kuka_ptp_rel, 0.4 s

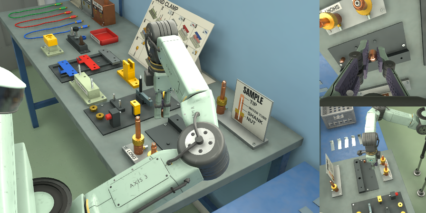R joints 8 112 -74 91 -68 105 97, 598 335 1009, 1 0 -100, 14 99 0, 15. Torso joints 589. Base. Camera 283 -483 1633, 29 77 -57, 94 -35 1

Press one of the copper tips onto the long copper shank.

PTP_REL {A1 0.41, A2 3.08, A3 5.62, A4 6.18, A5 5.91, A6 1.65, A7 8.82}
GRIP(0.3)
SET_torso({t1 0.9})
